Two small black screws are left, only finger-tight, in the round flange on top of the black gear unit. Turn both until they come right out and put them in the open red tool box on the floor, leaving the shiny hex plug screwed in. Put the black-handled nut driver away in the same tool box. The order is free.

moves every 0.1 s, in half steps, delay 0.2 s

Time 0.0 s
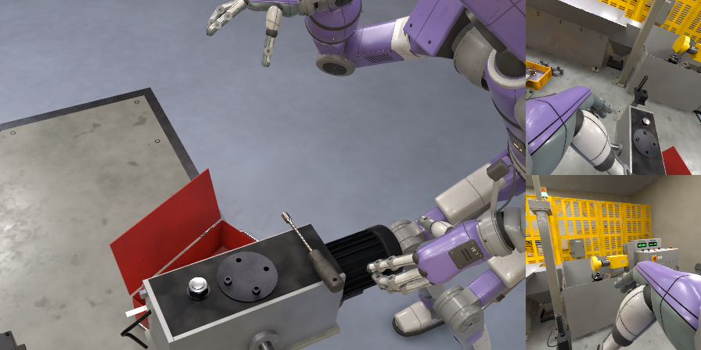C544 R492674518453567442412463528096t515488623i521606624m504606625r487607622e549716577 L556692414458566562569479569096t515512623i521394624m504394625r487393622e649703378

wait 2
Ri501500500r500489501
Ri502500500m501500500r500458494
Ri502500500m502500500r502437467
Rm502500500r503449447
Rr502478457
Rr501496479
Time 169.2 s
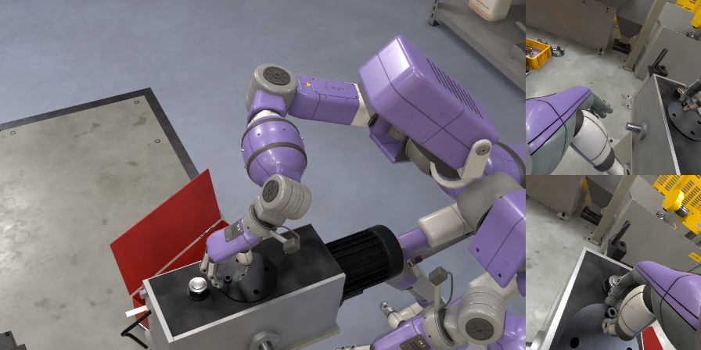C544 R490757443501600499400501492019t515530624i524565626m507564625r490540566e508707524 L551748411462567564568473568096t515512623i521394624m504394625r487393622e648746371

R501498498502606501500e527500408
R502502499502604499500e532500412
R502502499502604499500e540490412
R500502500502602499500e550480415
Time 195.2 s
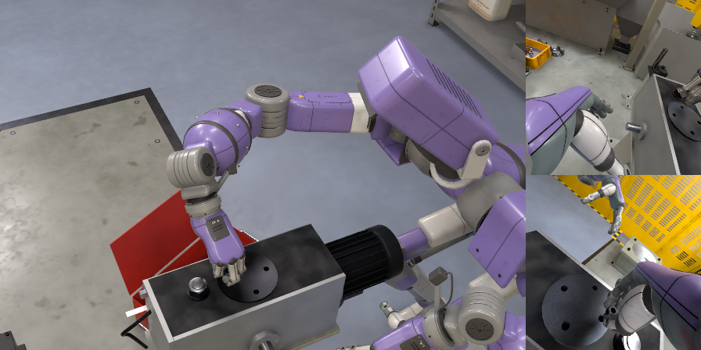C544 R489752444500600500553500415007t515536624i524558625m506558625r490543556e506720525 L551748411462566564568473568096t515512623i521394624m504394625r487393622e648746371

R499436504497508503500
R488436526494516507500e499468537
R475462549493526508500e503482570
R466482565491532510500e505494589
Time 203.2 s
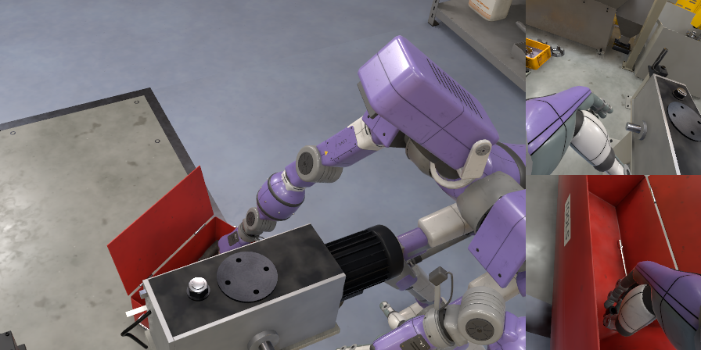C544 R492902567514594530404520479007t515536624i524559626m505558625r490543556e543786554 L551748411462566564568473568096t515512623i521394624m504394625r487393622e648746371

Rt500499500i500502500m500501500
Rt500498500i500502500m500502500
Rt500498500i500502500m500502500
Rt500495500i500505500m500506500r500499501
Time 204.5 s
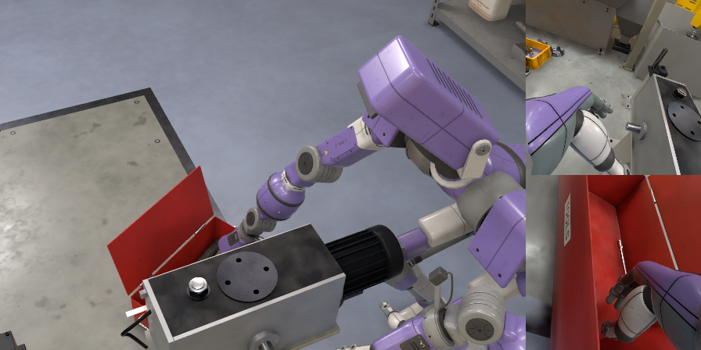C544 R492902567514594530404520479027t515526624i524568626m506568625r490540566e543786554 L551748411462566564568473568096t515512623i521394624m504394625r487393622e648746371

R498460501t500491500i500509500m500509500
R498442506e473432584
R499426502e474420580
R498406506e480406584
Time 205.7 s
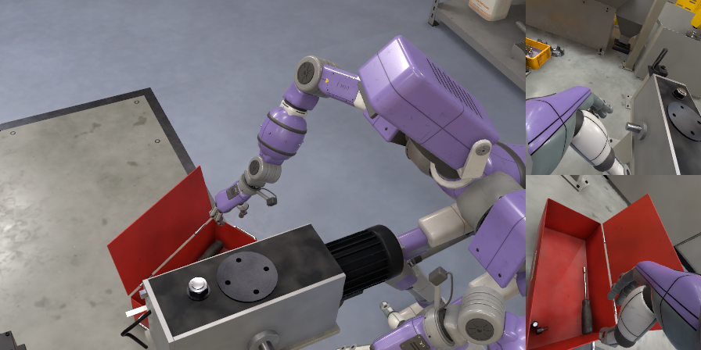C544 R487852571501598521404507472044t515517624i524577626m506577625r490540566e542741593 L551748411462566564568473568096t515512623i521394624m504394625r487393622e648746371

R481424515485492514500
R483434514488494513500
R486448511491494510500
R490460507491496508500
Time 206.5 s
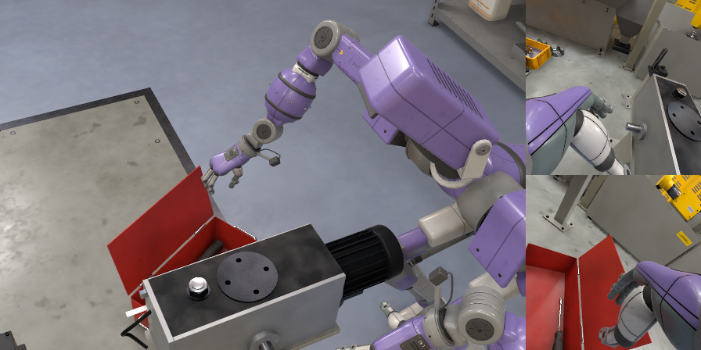C544 R481830575485599507407489465044t515517624i524577626m506577625r490540566e549726599 L551748411462566564568473568096t515512623i521394624m504394625r487393622e648746371

hold
hold
hold
hold
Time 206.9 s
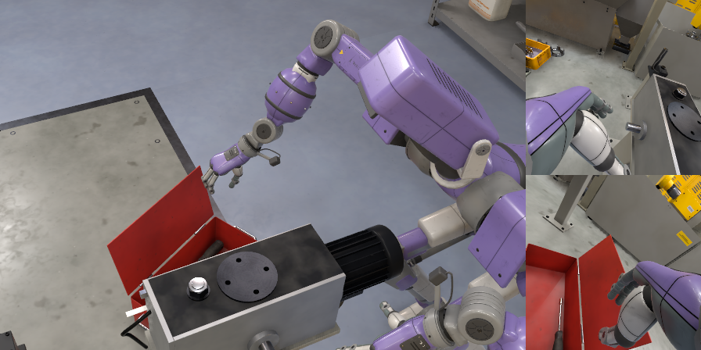C544 R481830575485599507407489465044t515517624i524577626m506577625r490540566e549725600 L551748411462566564568473568096t515512623i521394624m504394625r487393622e648746371

hold
hold
hold
hold
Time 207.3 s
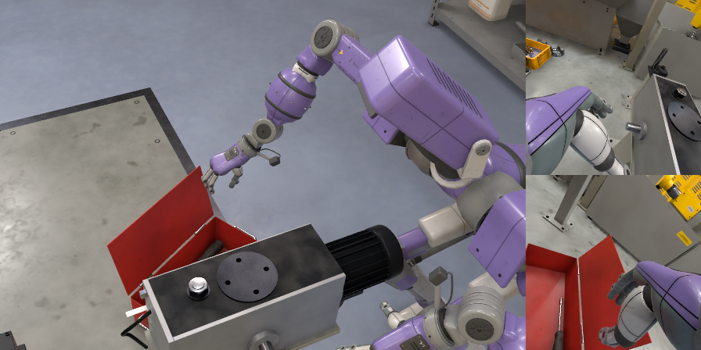C544 R481830575485599507407489465044t515517624i524577626m506577625r490540566e549725600 L551748411462566564568473568096t515512623i521394624m504394625r487393622e648746371

done
